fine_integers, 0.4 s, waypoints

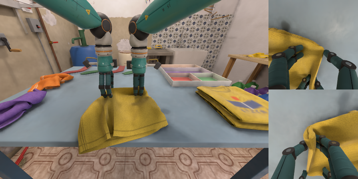R 566 -18 37, 0 0 -100, -100 1 0, 4, tips 0 -13 146, 12 7 148, -12 8 148. L 568 107 43, 0 0 -100, 100 0 0, 54, tips 0 36 145, 12 -35 147, -12 -35 147. Base. Head 0 29. Camera 199 0 247, 88 0 -48, 0 -100 0
56641,-1764,3750,-22099,22299,10,359,0,-1320,14649,1152,690,14846,-1152,809,14800,56781,10715,4324,22231,22157,-20,5437,0,3650,14483,1152,-3514,14687,-1152,-3482,14669,0,0,0,-11,4993

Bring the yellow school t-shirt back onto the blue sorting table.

56654,-1768,3763,-22054,22315,34,0,0,347,13943,1151,-810,14148,-1152,-532,14220,56778,10715,4067,22225,22160,-14,5483,0,3640,14531,1151,-3528,14686,-1152,-3492,14665,-3,0,0,-7,4997
